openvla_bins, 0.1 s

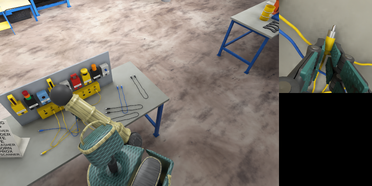R -526 211 1628, -1 65 76, 79 47 -39, 14. Base. Camera 1433, 1 -65 -76

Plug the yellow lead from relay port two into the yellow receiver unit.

127 123 123 128 127 126 17 128 128 128
